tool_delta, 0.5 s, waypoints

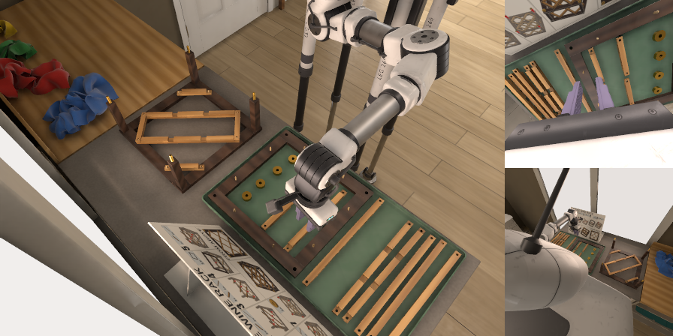R 91 767 351, -1 100 -1, -59 0 81, 25. Base. Camera 934, -3 84 54, 100 4 0

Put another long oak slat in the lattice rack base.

R477430571500498482500
